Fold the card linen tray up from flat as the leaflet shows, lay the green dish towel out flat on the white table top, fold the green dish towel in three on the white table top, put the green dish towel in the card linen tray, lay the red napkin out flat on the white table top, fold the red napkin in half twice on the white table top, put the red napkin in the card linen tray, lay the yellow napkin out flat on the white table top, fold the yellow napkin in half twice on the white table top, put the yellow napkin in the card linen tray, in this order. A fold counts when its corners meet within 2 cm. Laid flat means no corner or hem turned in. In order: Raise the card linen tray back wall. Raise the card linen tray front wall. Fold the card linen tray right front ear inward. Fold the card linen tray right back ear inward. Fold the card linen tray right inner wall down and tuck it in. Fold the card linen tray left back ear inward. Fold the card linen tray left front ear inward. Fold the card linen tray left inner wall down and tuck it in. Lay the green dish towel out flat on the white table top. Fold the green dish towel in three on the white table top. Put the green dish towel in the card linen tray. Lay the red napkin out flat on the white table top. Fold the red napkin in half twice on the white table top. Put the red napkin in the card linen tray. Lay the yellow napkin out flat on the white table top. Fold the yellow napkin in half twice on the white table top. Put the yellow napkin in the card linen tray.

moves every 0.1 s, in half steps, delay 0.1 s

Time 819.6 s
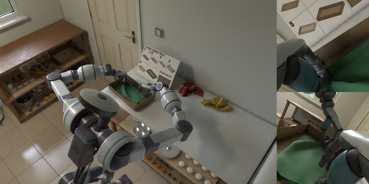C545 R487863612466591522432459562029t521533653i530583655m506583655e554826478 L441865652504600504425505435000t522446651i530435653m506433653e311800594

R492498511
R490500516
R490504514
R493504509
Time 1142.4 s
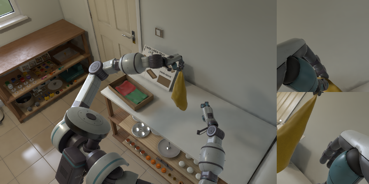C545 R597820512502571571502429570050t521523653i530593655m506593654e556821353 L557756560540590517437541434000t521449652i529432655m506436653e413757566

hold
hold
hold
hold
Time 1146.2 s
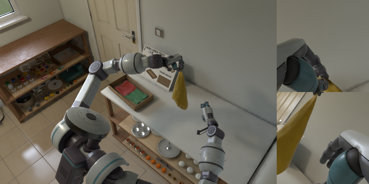C545 R597820512502571571502429570050t521523653i530593655m506593654e556821353 L557756560540590517437541434000t521449652i529432655m506436653e413757566

hold
hold
hold
hold
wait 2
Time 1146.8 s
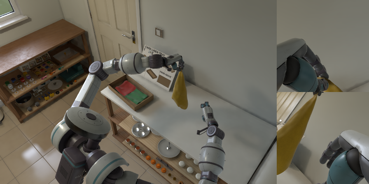C545 R597820512502571571502429570050t521523653i530593655m506593654e556821353 L557756560540590517437541434000t521449652i529432655m506436653e413757566

hold
hold
hold
hold
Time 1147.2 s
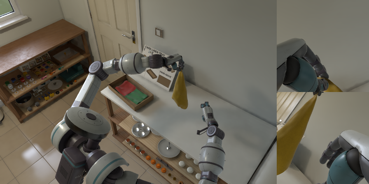C545 R597820512502571571502429570050t521523653i530593655m506593654e556821353 L557756560540590517437541434000t521449652i529432655m506436653e413757566

hold
hold
hold
hold
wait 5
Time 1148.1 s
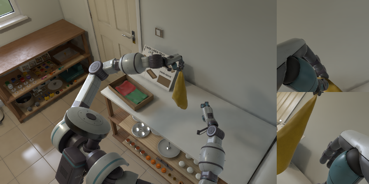C545 R597820512502571571502429570050t521523653i530593655m506593654e556821353 L557756560540590517437541434000t521449652i529432655m506436653e413757566

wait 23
L498500498500506500500
L494500499500512500500
L492500499502516500500
L492500499502516500500
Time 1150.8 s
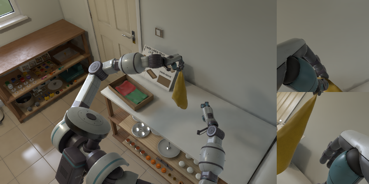C545 R597820512502570571502429570050t521523653i530593655m506593654e556821353 L557756560541590516434541437000t521449652i529432655m506436653e412758566

L493500497500518500500
L493500497500518500500
L493500497502518500500
L493502497502518500500
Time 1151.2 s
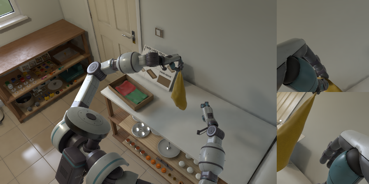C545 R597820512502571571502429570050t521523653i530593655m506593654e556821353 L555756559543590512427542446000t521449652i529432654m506436653e408761569

L493500497500520500500e481510509
L493500497500522500500e481510509
L491498495502522500500e481512509
L491500495502522498500e485516510
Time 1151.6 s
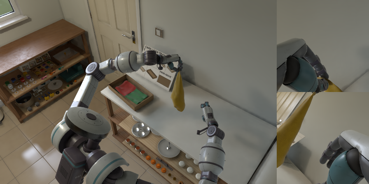C545 R597820512502571571502429571050t521523653i530593655m506593654e556821353 L554756558544590507420542457000t521449652i529432654m506436653e405763571

L491500495500524498500
L489500496500524500500
L489502496502526500500
L491500495502526500500
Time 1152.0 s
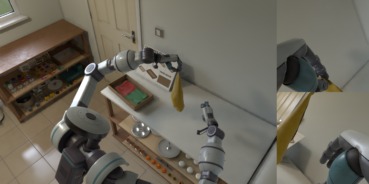C545 R597820512502571571502429571050t521523653i530593655m506593654e556821353 L552756557545589501415543471000t521449652i529432654m506436653e402766572

L491500497500526500500
L489498496500528500500
L489500496502528500500
L489502496502528500500
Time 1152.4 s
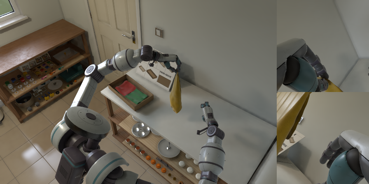C545 R597820512502571571502429571050t521523653i530593655m506593654e556820353 L550756556545589494411544489000t521449652i529432654m506436653e401771574

Re500502500 L489500496502528500500e506518501
L489502496502530500500e508518501
L489498496502530500500
L489500496502528500500
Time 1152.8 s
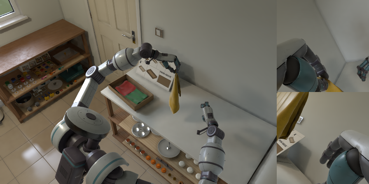C545 R597820512502571571502429571050t521523653i530593655m506593654e556821353 L547756554543589487411544508000t521449652i529432654m506436653e402775574

L491502493502528500500
L493500493502528498500
L493502493502528500500
L491502495502526500500
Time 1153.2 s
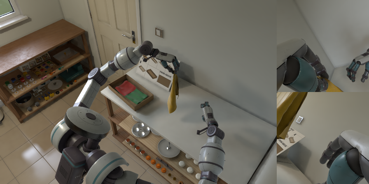C545 R597820512502571571502429571050t521523653i530593655m506593654e556821353 L545756553541589480415545527000t521449652i529432654m506436653e406779574

L491500493502526500500
L491500493502524500500
L493498495502524500500
L493500495502524500500i500507498e523498490
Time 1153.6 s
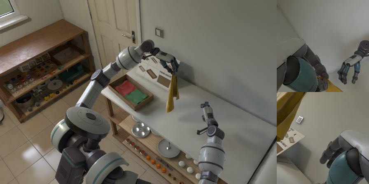C545 R597820512502571571502429571050t521523653i530593655m506593654e556821353 L543756551537589474422545542000t520449652i529432654m506436653e411782572

L493500495502522500500
L493500495502520500500
L495500495502520500500
L495498495502520500500
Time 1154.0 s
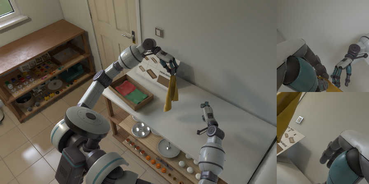C545 R597820512502571571502429570050t521523653i530593655m506593654e556820353 L541756550534589470430545555000t520449652i529432655m506436653e415782571

L495500497502518500500
L495500495502518500500
L493500497502516502500
L493500497502516502500
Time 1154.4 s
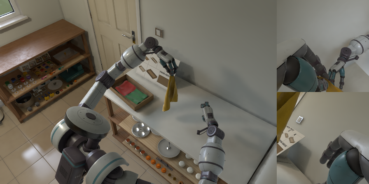C545 R597820512502571571502429571050t521523653i530593655m506593654e556820353 L540756549530589467438545565000t520449652i530432655m506436653e420782568

L495500495502516500500
L497502496502514500500
L498500498500510500500
hold
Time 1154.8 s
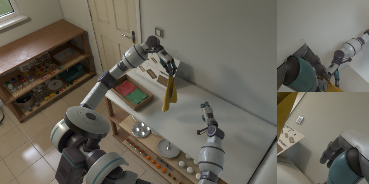C545 R597820512502571571502429571050t521523653i530593655m506593654e556820353 L539756548527590465446544572000t520449652i530432655m506436653e424781566

hold
L500500500
hold
hold
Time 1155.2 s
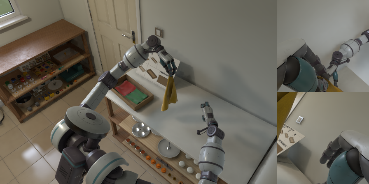C545 R597820512502571571502429570050t521523653i530593655m506593654e556820353 L539756548526590464447544573000t520449652i530432655m506436653e425781566

L502502500
hold
hold
hold
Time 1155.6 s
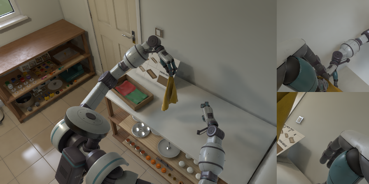C545 R597820512502571571502429570050t521523653i530593655m506593654e556820353 L539756548526590464447544573000t520449652i530432655m506436653e425781566

L500500500
hold
hold
hold
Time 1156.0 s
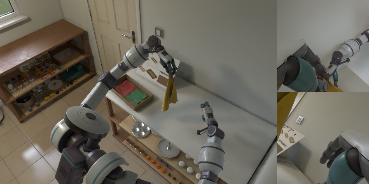C545 R597820512502571571502429570050t521523653i530593655m506593654e556820353 L539756548526590464447544573000t520449652i530432655m506436653e425781566

hold
hold
hold
hold
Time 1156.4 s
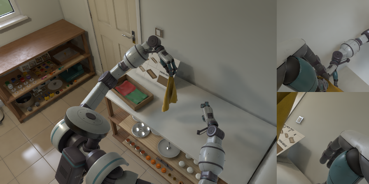C545 R597820512502571571502429570050t521523653i530593655m506593654e556820353 L539756548526590464447544573000t520449652i530432655m506436653e425781566

hold
hold
hold
hold
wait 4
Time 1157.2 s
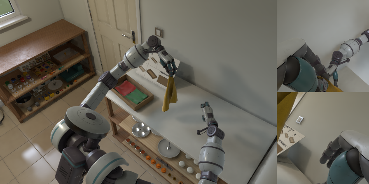C545 R597820512502571571502429570050t521523653i530593655m506593654e556820353 L539756548526590464447544573000t520449652i530432655m506436653e425781566

hold
hold
hold
hold
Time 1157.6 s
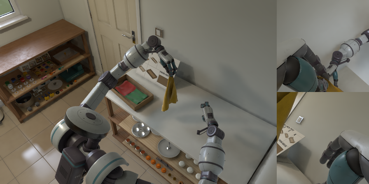C545 R597820512502571571502429570050t521523653i530593655m506593654e556820353 L539756548526590464447544573000t520449652i530432655m506436653e425781566

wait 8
R501498504495496505500i500499500
R503496510492492511500i499500500
R505496517488490516500t500501500i500499500
R505498519486490516500
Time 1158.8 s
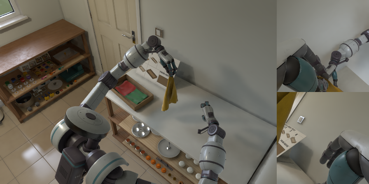C545 R597819513498572569503431573050t521523653i530593655m506593654e556820356 L539756548526590464447544573000t520449652i530432655m506436653e425781566

R503494522487488518500t500504500i500498500m500499500
R505492521485486521500t500501500i500499500
R506492525483486523500t500503500i500498500
R508492527481486523500t499500500i500499500m500499500
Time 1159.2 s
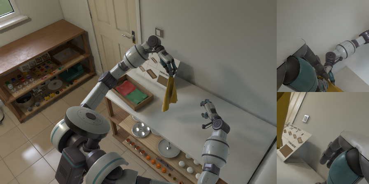C545 R597819517482577561505439579046t521525653i530591655m506592654e559818366 L539756548526590465447544573000t520449652i530432655m506436653e425781566

R508494527481484523500t499500500e514474577
R508494525481484523500t500499500m500499500 Le496492503
R506494525481486523500t501500500
R504492524483486521500
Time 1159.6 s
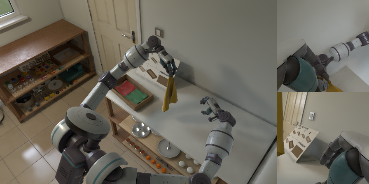C545 R598818522462579547505451587045t521525653i530590655m506591654e561814382 L539757548526590464447544573000t520449652i530432655m506436653e425781566

R503496522485488519500t500501500
R505496519486488516500
R503498518488490514500m500499500
R502498516488492512500
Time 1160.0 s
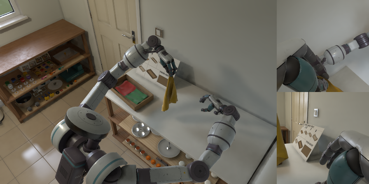C545 R598817526447577535503461592044t521526653i530590655m506591654e561810398 L539756548526590464447544573000t520449652i530432655m506436653e425780566

R502498510493494507500
hold
hold
hold
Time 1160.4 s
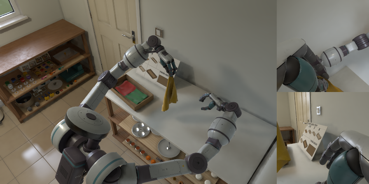C545 R598816528441576528501465594044t521526653i530590655m506590654e560807406 L539756548526590464447544573000t520449652i530432655m506436653e425780566

hold
hold
R500502502
hold
hold
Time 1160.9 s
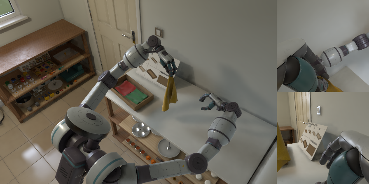C545 R598816528441576528501465594044t521526653i530590655m506590654e560807406 L539756548526590464447544573000t520449652i530432655m506436653e425780566

hold
L503500506500494500500
L505500509500490500500
L508500513500488500500
R500500500 L510500513500488500500
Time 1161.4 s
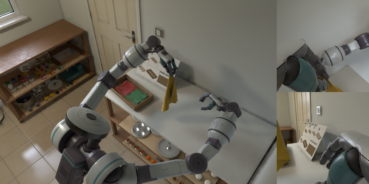C545 R598816528441576528501465594044t521526653i530590655m506590654e560807406 L540756549527590465445544571000t520449652i530432655m506436653e424780567

L512500514500486500500
L513500516500484500500
L513498518500482500500
L511498519502482498500
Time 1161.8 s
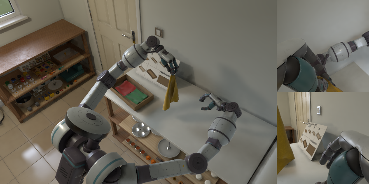C545 R598817528441576528501465594044t521526653i530590655m506590654e560807406 L542757552530590468438544565000t520449652i530432655m506436653e422780567

L513500518502482498500
L513500518500480500500
L515500518500480500500
L513498518500482498500
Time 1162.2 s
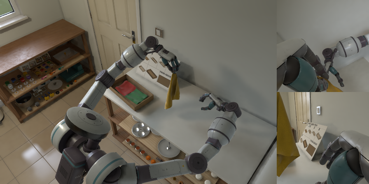C545 R598816528441576528501465594044t521526653i530590655m506590654e560807406 L545756556534590473430544556000t520449652i530432655m506436653e420780569

L513500518500482498500
L513498516500484500500
L512498514500486500500
L510498513500486500500
